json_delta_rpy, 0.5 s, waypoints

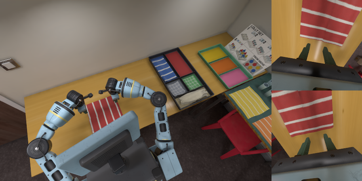R 585 -117 951, 0 0 -100, 100 0 0, 47. L 587 115 952, 0 -1 -100, -100 0 0, 44. Base. Camera 126 -46 1943, 41 -22 -89, -41 -91 4

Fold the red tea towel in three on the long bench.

{"right": {"position": {"x": 0.2, "y": 0.3, "z": -0.4}, "rotation": {"roll": 0.0, "pitch": 0.1, "yaw": 0.0}, "grip": 0.40}, "left": {"position": {"x": -0.1, "y": 0.0, "z": -0.4}, "rotation": {"roll": 0.0, "pitch": 0.2, "yaw": 0.0}}, "base": {"forward": -0.1, "left": 0.0, "turn_left": 0.0}}
